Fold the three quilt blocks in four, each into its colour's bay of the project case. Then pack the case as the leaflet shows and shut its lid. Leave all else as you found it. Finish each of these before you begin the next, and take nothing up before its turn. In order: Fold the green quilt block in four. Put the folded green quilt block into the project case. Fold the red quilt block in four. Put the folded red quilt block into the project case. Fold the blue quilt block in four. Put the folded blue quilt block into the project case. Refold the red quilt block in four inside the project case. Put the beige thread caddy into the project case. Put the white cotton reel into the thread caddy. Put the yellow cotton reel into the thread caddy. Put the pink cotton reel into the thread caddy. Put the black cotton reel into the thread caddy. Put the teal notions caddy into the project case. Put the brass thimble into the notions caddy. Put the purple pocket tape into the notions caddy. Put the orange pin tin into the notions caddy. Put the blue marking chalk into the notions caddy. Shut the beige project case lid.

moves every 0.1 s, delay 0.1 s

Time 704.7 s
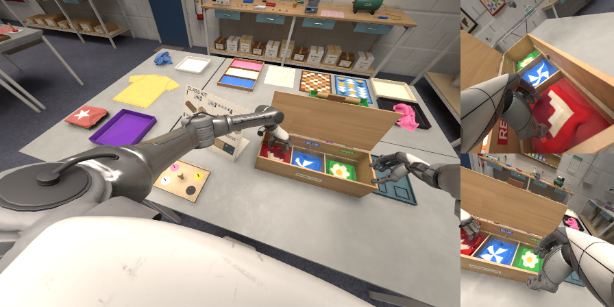C554 R630620316478597513550500587049t513518634i525583635m507584635r489584631e652520219 L565668378500600500405500532056t513485635i525413636m506413635r489413632e473593341 E520554

L494496477
L494502479
L494508482
L496514486
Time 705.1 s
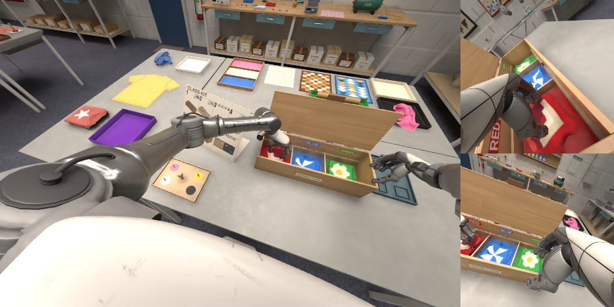C554 R630620316478597513550500587049t513518634i525583635m507584635r489584631e652520219 L563666369500600500405500532056t513485635i525413636m506413635r489413632e464596342 E520554

L497516491
L498518495
L498516498
L499512499
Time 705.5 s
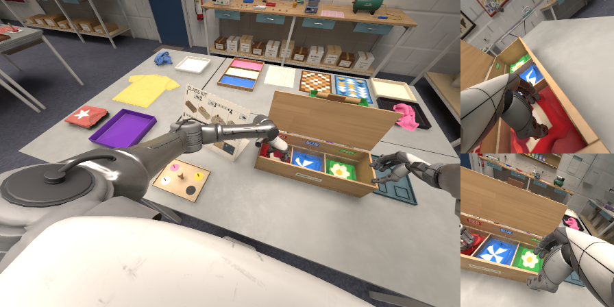C554 R630620316478597513550500587049t513518634i525583635m507584635r489584631e652520219 L562673365500600500405500532056t513485635i525413636m506413635r489413632e463600339 E520554

L498506499
hold
hold
L499499499
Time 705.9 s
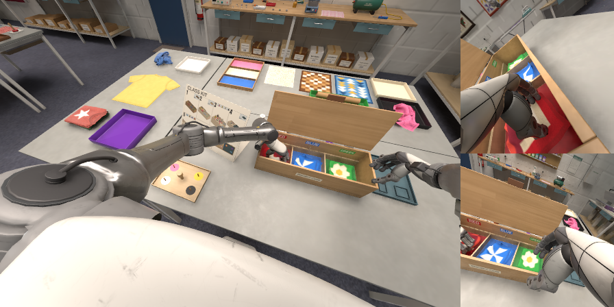C554 R630620316478597513550500587049t513518634i525583635m507584635r489584631e652520219 L562677365500600500405500532056t513485635i525413636m506413635r489413632e464601338 E520554

hold
hold
L500499500
hold
L500499500
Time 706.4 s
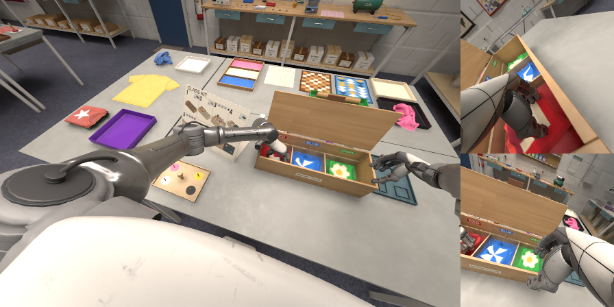C554 R630620316478597513550500587049t513518634i525583635m507584635r489584631e652520219 L562677365500600500405500532056t513485635i525413636m506413635r489413632e464601338 E520554

L499499500
hold
hold
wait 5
L499490499
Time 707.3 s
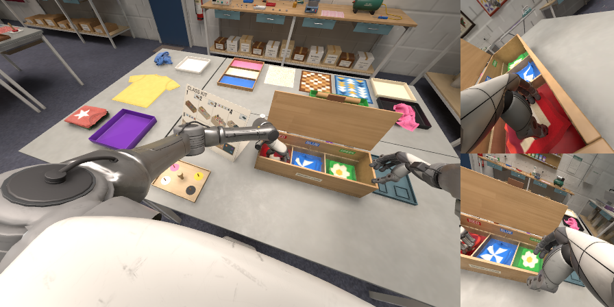C554 R630620316478597513550500587049t513518634i525583635m507584635r489584631e652520219 L562677366500600500405500532056t513485635i525413636m506413635r489413632e465601338 E520554

L499479500
L499469501
L499464501
L501462501e497481512
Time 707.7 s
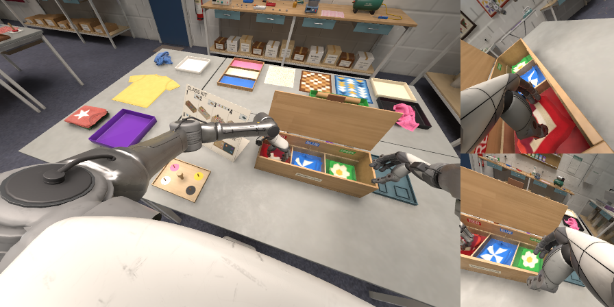C554 R630620316478597513550500587049t513518634i525583635m507584635r489584631e652520219 L563668366500600500405500532056t513485635i525413636m506413635r489413632e462599340 E520554

L501462501
L502462502
L502464503
L502469502
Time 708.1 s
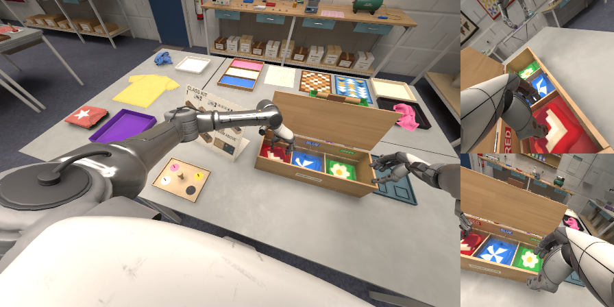C554 R630620316478597513550500587049t513518634i525583635m507584635r489584631e652520219 L564652367500600500405500532056t513485635i525413636m506413635r489413632e460591345 E520554

L501476501
L500486500
hold
hold
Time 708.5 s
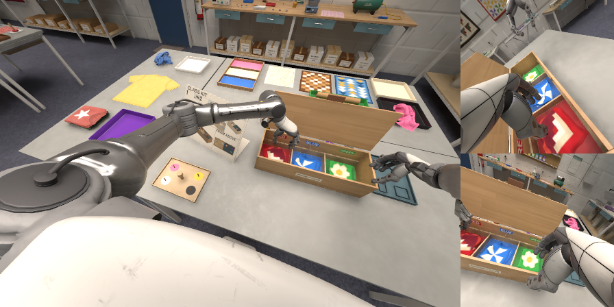C554 R630620316478597513550500587049t513518634i525583635m507584635r489584631e652520219 L565644368500600500405500532056t513485635i525413636m506413635r489413632e460586347 E520554

hold
L491488495500502500500t501497500i500503500m500503500r500503500
L482477491500505500500t501492499m500502500
L473472488500508500500t500497500i500501500r500501500
L467475486500510500500i500501500m500501500r500501500
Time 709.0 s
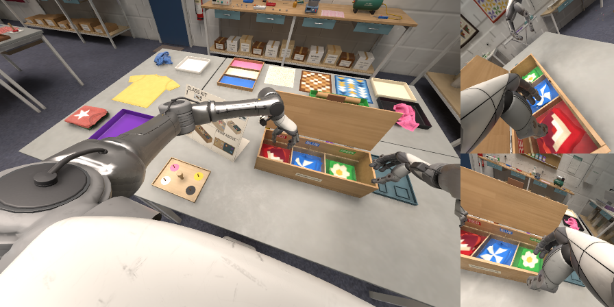C554 R630620316478597513550500587049t513518634i525583635m507584635r489584631e651520219 L561639366500600500406500535051t513482634i525415636m506415635r489415632e455585348 E520554

L462485485499513500500t500502500
L459495485499516500500
L456499487499517501500
L454499487499517501500
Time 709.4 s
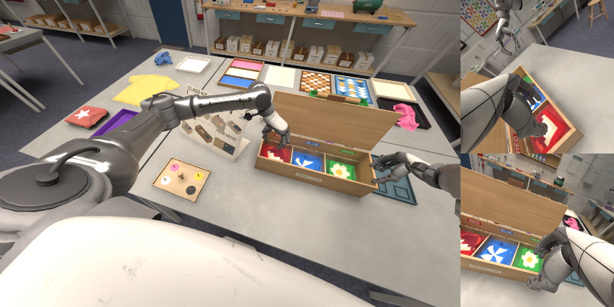C554 R631620316478597513550500587049t513518634i525583635m507584635r489584631e652520219 L547633360501600501414500552050t513482634i525416636m506416635r489416632e443582350 E520554

L451499487499517501500e469493498
L449499488499517500500e468491497
L447500488499517500500
L445501488499517501500
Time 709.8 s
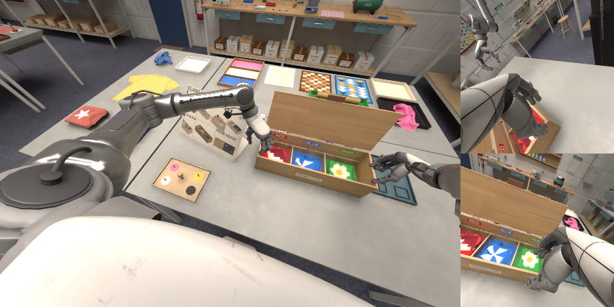C554 R631620316478597513550500587049t513518634i525583635m507584635r489584631e652520219 L527633355501600501430500571050t513482634i525416636m506416635r489416632e428579349 E520554

L445501489499517501500
L446501490499517501500
L447501490499517501500
L448501490500517501500
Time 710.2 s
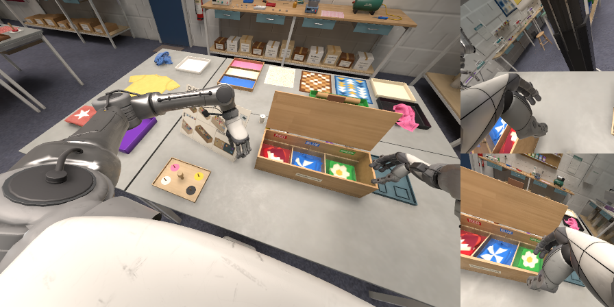C554 R631621316478597513550500587049t513518634i525583635m507584635r489584631e652520219 L504633350501600500449500586050t513482634i525416636m506416635r489416632e413577345 E520554

L449502491500517501500
L450502491499517501500
L451504492499517501500
L453508494500517501500e480490490
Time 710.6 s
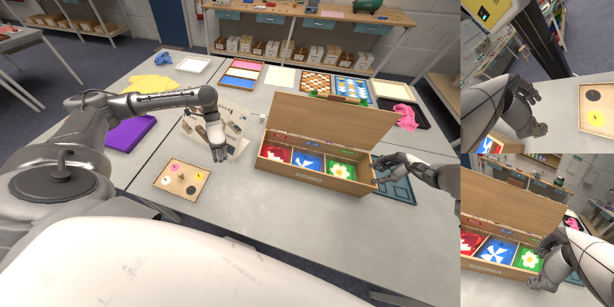C554 R631620316478597513550500587049t513518634i525583635m507584635r489584631e652520219 L483634347501600500472500596050t513482634i525416636m506416635r489416632e400573339 E520554

L453514494500517501500
L454518494500517501500
L454522494500517501500
L455525494500517501500
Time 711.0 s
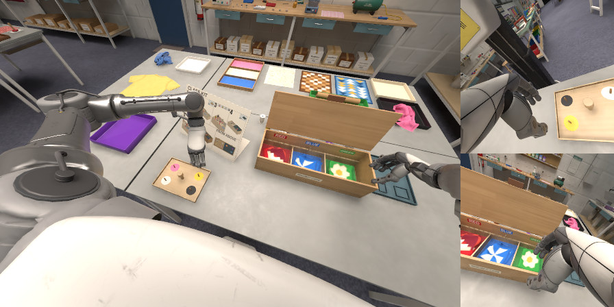C554 R631620316478597513550500587049t513518634i525583635m507584635r489584631e652520219 L464640344501600500497500600050t513482634i525416636m506416635r489416632e390570334 E520554

L455527493500517501500
L457528494500516501500
L464524495500514501500
L473518496500510501500
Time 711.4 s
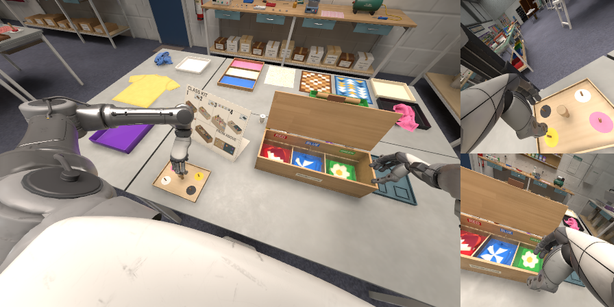C554 R631620316478597513550500587049t513518634i525583635m507584635r489584631e653520220 L445651342501600500521500598050t513482634i525416636m506416635r489416632e384570327 E520554

L485509498501506501500
L494503499
hold
hold
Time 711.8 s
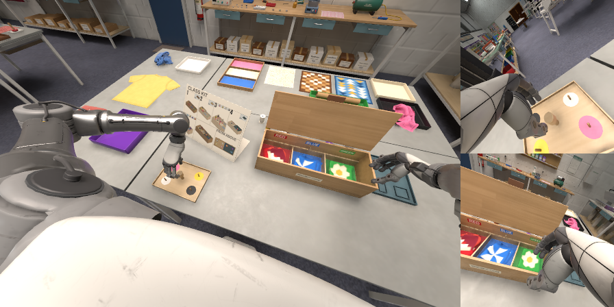C554 R631620317478597513550500587049t513518634i525583635m507584635r489584631e653520220 L438656342500600500531500595050t513482634i525416636m506416635r489416632e382571325 E520554

hold
hold
L500505499
L500510499
L499515499
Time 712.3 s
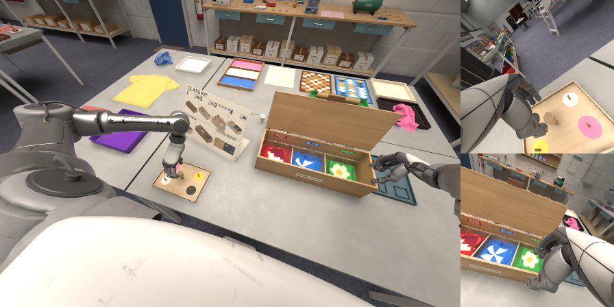C554 R631620317478597513550500587049t513518634i525583635m507584635r489584631e653520220 L438657342500600500531500595050t513482634i525416636m506416635r489416632e382572325 E520554

L499518500
L499520500
L499519499
L500515499
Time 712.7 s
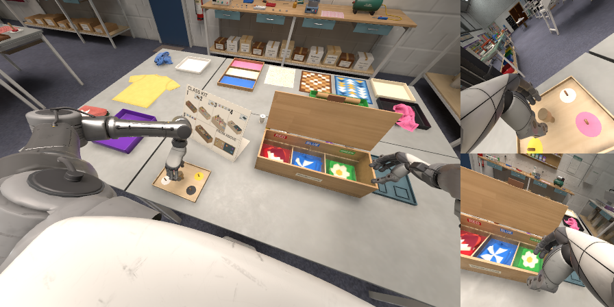C554 R631620317478597513550500587049t513518634i525583635m507584635r489584631e653520220 L438665342500600500531500595050t513482634i525416636m506416635r489416632e384576325 E520554

L500511499
L499505499
L499501499
hold
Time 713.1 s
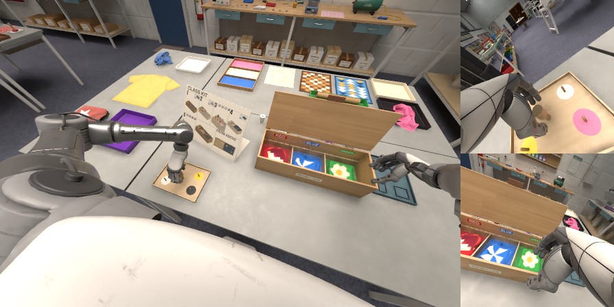C554 R631620316478597513550500587049t513518634i525583635m507584635r489584631e653520220 L438670342500600500531500595050t513482634i525416636m506416635r489416632e385580325 E520554

hold
Lt501497500i500504500m500504500r500504500
Lt501495500i500506500m500505500r500506500
Li500506500m500505500r500506500
Lt501496500i500506500m500505500r500506500
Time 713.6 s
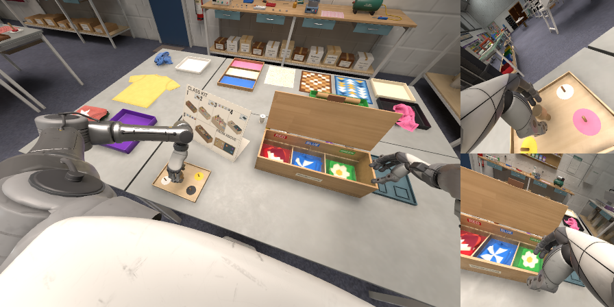C554 R631620316478597513550500587049t513518634i525583635m507584635r489584631e653520220 L438670342500600500531500595042t514479634i525421636m506420635r489420632e385580325 E520554

Lt501496500i500506500m500505500r500506500
Lt501496500i500506500m500505500r500506500
Lt501496500i500506500m500505500r500506500
Lt501496500i500506500m500505500r500506500
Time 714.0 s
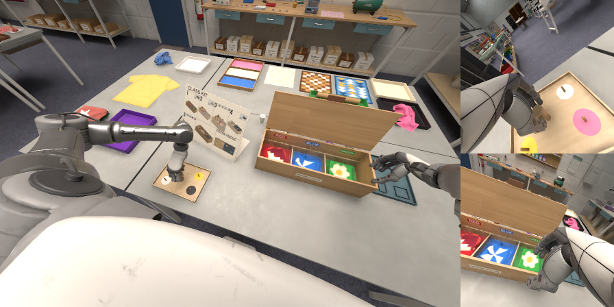C554 R631620317478597513550500587049t513518634i525583635m507584635r489584631e653520220 L438670342500600500531500595030t515474634i525428636m506426635r489428632e385580325 E520554

Lt501496500i500506500m500505500r500506499
Lt501496500i500506500m500505500r500506499
Lt501496500i500501499m500505500r500506500
Lt500494499i499505498m500502499
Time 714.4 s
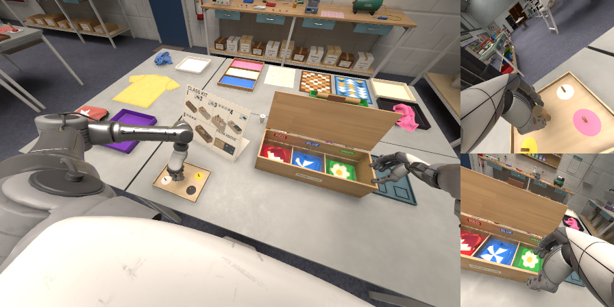C554 R631620317478597513550500587049t513518634i525583635m507584635r489584631e653520220 L438670342500600500531500595022t515471634i526434636m506432636r489436631e385580325 E520554

Lt502482495i498511496m500504498
Lt503471489i497517494m500507496
Lt503470488i497518493m500509496
Lt503471489i497519493m500510496r500501500
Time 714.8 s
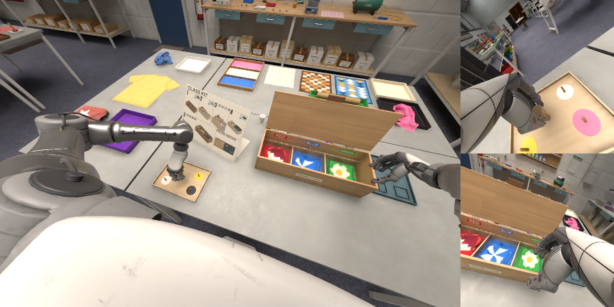C554 R631620317478597513550500587049t513518634i525583635m507584635r489584631e653520220 L438670342500600500531500595018t516467634i525434635m506432635r489439632e385580325 E520554

Lt503472489m500511496
Lt502472489i498520493
Lt502472489
Lt502472489
Lt502471489i496518493
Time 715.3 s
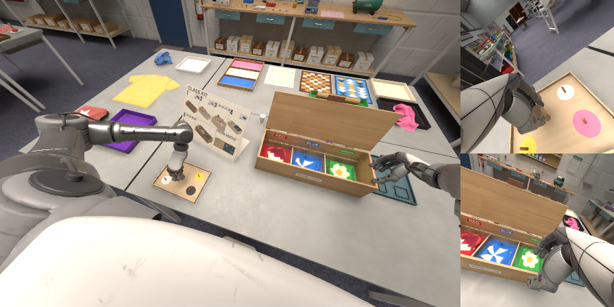C554 R631620317478597513550500587049t513518634i525583635m507584635r489584631e653520220 L438670342500600500531500595018t516467634i526435636m507432635r489440632e385580325 E520554

Lt502471489
Lt502471489
Lt502471489
Lt502471489
Lt502472489
Lt502472489
Lt502472489
Lt502472489
L500495499t502472489
L500490499t502472489
L499485500t502472489
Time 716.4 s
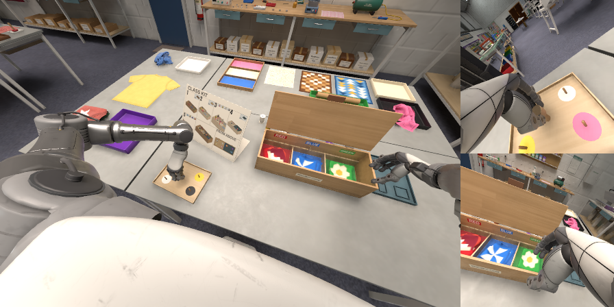C554 R631620316478597513550500587049t513518634i525583635m507584635r489584631e653520220 L438669342500600500531500595017t516467634i525436636m507432636r489440632e385579325 E520554

L499482500t502472489m499512495
L500480499t502472489
L500480499t502472490
L500484499t501473490i499510497m500518493r500503500
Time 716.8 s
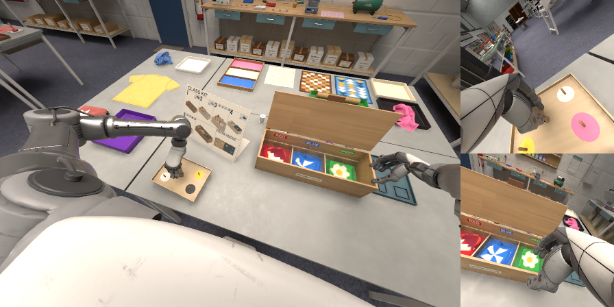C554 R631620316478597513550500587049t513518634i525583635m507584635r489584631e653520220 L438661342500600501531500595012t516464633i524443634m506430636r489440632e383575325 E520554

L500489499t501474490i499509497
L500493499t501474490i499508497m500519492r500503499
Lt501474490
Lt500474490
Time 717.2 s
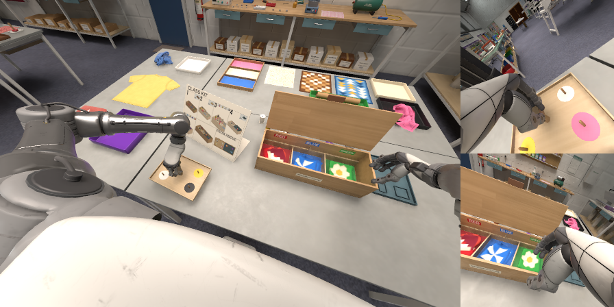C554 R631620316478597513550500587049t513518634i525583635m507584635r489584631e653520220 L438657342500600500531500595011t516464633i525444634m506429637r489441632e382572325 E520554

Lt500474489i498506497m500520491
Lt500474489
Lt500474490
Lt500474490
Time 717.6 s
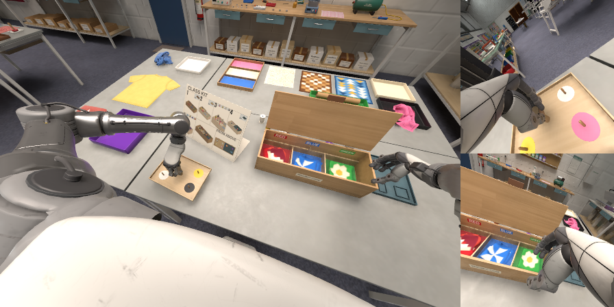C554 R631620316478597513550500587049t513518634i525583635m507584635r489584631e653520220 L438657342500600500531500595011t516464633i524443634m506429637r489441632e382572325 E520554

Lt499474490
Lt499474490i499506498
L500498499500499500500t499474490
L503494499499497499500t499474490
L506489498499494499500t499474489m499521490
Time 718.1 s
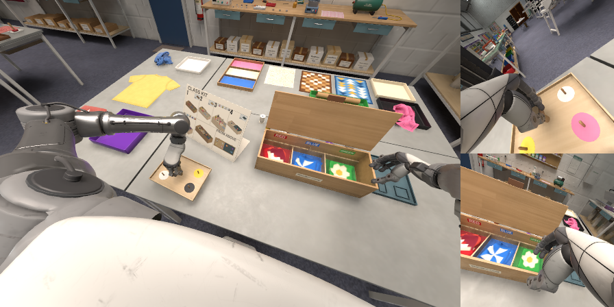C554 R631620316478597513550500587049t513518634i525583635m507584635r489584631e653520220 L438657342500600500530500595011t516464633i525444634m507429637r489441632e382572325 E520554

L509484497499491499500t499474490i499505498
L512480496498488499500t499474490
L514478496498487498500t498475490
L514480496498487498500t498475490e499488503
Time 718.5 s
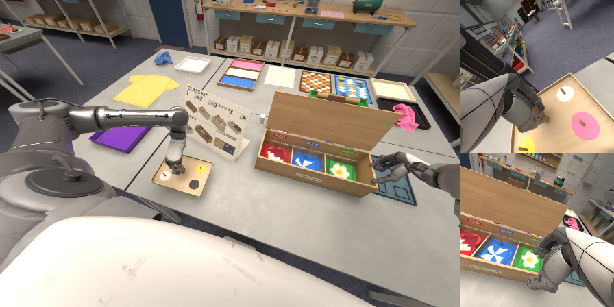C554 R631620316478597513550500587049t513518634i525583635m507584635r489584631e653520220 L443650341502600498515502599011t516464633i525444634m506429637r489441632e381569325 E520554

L514481496498487498500t498475490r500502499e499490502
L514481496498487498500t498475490i499504498e498493500
L514483496498487498500t498475490e498493500
L515485496498487498500t497475490
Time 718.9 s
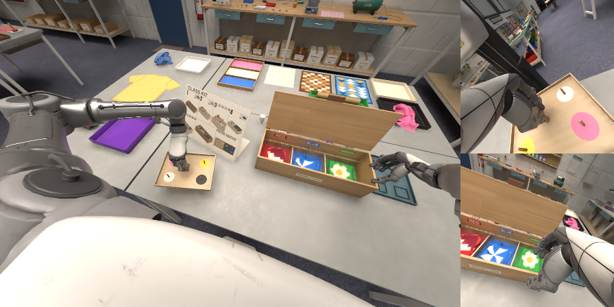C554 R631620316478597513550500587049t513518634i525583635m507584635r489584631e652520219 L449642339505600496496504600011t516464633i525443634m506429637r489441631e380565325 E520554

L516487496498487498500t497475490r500502499
L516489496498487498500t497475490i499504499
L516491496498486498500t497475490
L516493495499486498500t497475490m500522489
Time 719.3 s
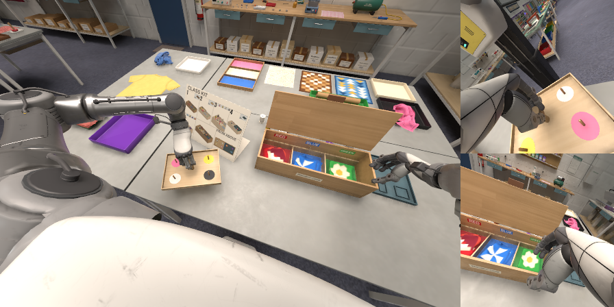C554 R631620316478597513550500587049t513518634i525583635m507584635r489584631e652520219 L456637338507600495477507597011t516464633i525443634m506429637r488441631e379563325 E520554

L517493495500487499500t496475490
L517493495500487499500t496475490
L518494495500487499500t496475490
L519494495500487499500t496475490i499503499
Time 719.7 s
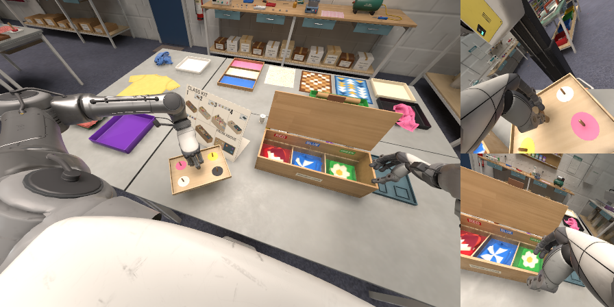C554 R631620316478597513550500587049t513518634i525583635m507584635r489584631e652520219 L464635337509599496458508590011t516464633i525444634m506430637r488441631e379562325 E520554

L519494495500487499500t496475490
L519494495500487499500t496475490
L519495495500486499500t495475490
L520495495500486500500t495475490
